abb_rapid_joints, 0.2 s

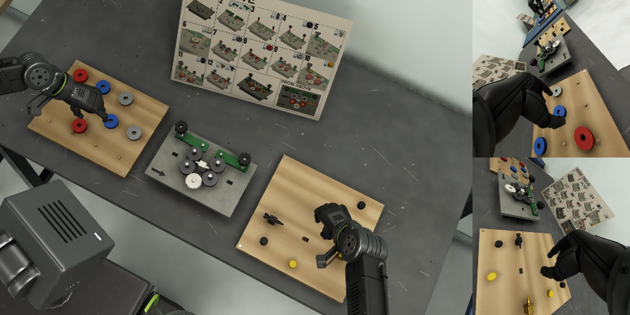R joints 103 87 -119 108 106 -43 -34, 449 -362 147, 0 0 -100, 71 70 0, 11, tips 13 23 104, 13 56 106, 5 36 63, -8 34 55, -18 33 50. L joints 68 71 -89 107 108 -44 -51, 447 245 94, 1 -3 -100, -32 95 -3, 31, tips 12 -9 105, 13 -69 106, 5 -37 62, -8 -34 55, -18 -33 49. Torso joints 809. Base. Camera 34 -251 1396, 35 10 -93, 46 -89 8
T_ROB_R: MoveAbsJ [103.3,86.6,-118.6,107.8,106.5,-42.5,-34.4], vmax, fine, tool0;
T_ROB_R: g_MoveTo 10.8;
T_ROB_R: Set_thumb [12.5,23.0,104.4];
T_ROB_R: Set_index [12.9,56.3,105.8];
T_ROB_R: Set_middle [5.5,36.4,62.6];
T_ROB_R: Set_ring [-8.4,33.9,55.3];
T_ROB_R: Set_little [-18.0,32.7,49.9];
T_ROB_L: MoveAbsJ [68.1,71.2,-89.2,106.6,108.2,-43.8,-51.5], vmax, fine, tool0;
T_ROB_L: g_MoveTo 30.9;
T_ROB_L: Set_thumb [12.4,-9.4,104.7];
T_ROB_L: Set_index [12.6,-69.0,105.6];
T_ROB_L: Set_middle [5.4,-36.7,62.2];
T_ROB_L: Set_ring [-8.1,-34.1,55.1];
T_ROB_L: Set_little [-18.2,-33.0,49.5];
Set_torso [809.3];
Set_base [0.0,0.0,0.0];

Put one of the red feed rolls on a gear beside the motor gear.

T_ROB_R: MoveAbsJ [103.3,86.5,-118.6,107.7,106.5,-42.5,-34.3], vmax, fine, tool0;
T_ROB_R: g_MoveTo 10.6;
T_ROB_R: Set_thumb [12.5,22.7,104.4];
T_ROB_R: Set_index [12.8,56.1,105.7];
T_ROB_R: Set_middle [4.7,37.0,62.2];
T_ROB_R: Set_ring [-8.5,34.1,55.3];
T_ROB_R: Set_little [-17.8,32.7,50.0];
T_ROB_L: MoveAbsJ [65.5,74.7,-90.2,103.8,111.6,-41.4,-57.2], vmax, fine, tool0;
T_ROB_L: g_MoveTo 31.0;
T_ROB_L: Set_thumb [12.4,-9.2,104.7];
T_ROB_L: Set_index [12.6,-69.2,105.6];
T_ROB_L: Set_middle [5.4,-36.7,62.1];
T_ROB_L: Set_ring [-8.1,-34.2,54.7];
T_ROB_L: Set_little [-18.1,-33.1,49.3];
Set_base [0.1,0.0,0.0];
